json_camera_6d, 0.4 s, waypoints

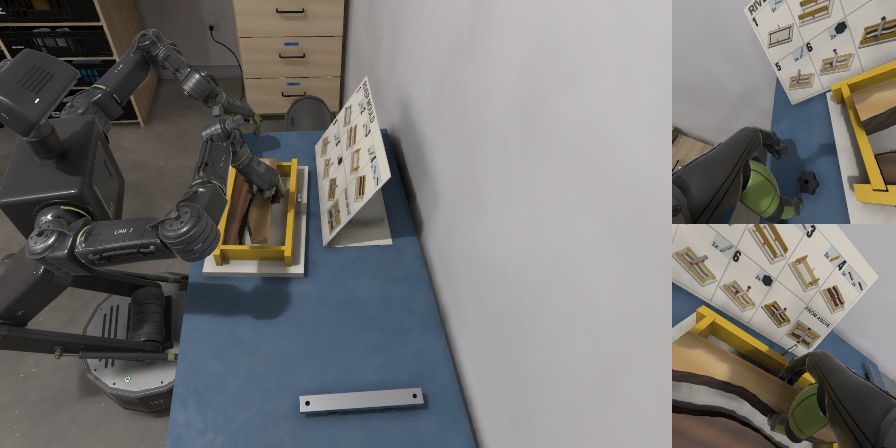R -195 -75 1159, -14 66 74, 98 17 4, 39, tips 15 18 124, 24 71 126, 6 74 125, -10 43 56, -22 42 51. L -285 -276 1336, -4 64 77, -88 34 -34, 60, tips 15 -10 124, 24 -84 125, 6 -84 125, -10 -40 66, -21 -39 59. Base. Camera 946, 4 -64 -77
{"right": {"position": [-0.195, -0.075, 1.159], "rotation": [0.102, -0.732, 0.674, 0.985, 0.171, 0.036], "gripper": 0.039, "thumb": [0.015, 0.018, 0.124], "index": [0.024, 0.071, 0.126], "middle": [0.006, 0.074, 0.125], "ring": [-0.010, 0.043, 0.056], "little": [-0.022, 0.042, 0.051]}, "left": {"position": [-0.285, -0.276, 1.336], "rotation": [0.478, 0.688, -0.546, -0.877, 0.343, -0.336], "gripper": 0.060, "thumb": [0.015, -0.010, 0.124], "index": [0.024, -0.084, 0.125], "middle": [0.006, -0.084, 0.125], "ring": [-0.010, -0.040, 0.066], "little": [-0.021, -0.039, 0.059]}, "base": [0.000, 0.000, 0.000]}

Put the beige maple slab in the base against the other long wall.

{"right": {"position": [-0.195, -0.069, 1.163], "rotation": [0.104, -0.756, 0.647, 0.985, 0.169, 0.039], "gripper": 0.024, "thumb": [0.019, 0.047, 0.117], "index": [0.022, 0.055, 0.121], "middle": [0.006, 0.061, 0.120], "ring": [-0.010, 0.043, 0.056], "little": [-0.022, 0.042, 0.050]}, "left": {"position": [-0.285, -0.276, 1.336], "rotation": [0.478, 0.688, -0.546, -0.877, 0.343, -0.336], "gripper": 0.059, "thumb": [0.015, -0.010, 0.124], "index": [0.023, -0.085, 0.125], "middle": [0.006, -0.084, 0.126], "ring": [-0.010, -0.040, 0.066], "little": [-0.021, -0.039, 0.058]}, "base": [0.000, 0.000, 0.000]}
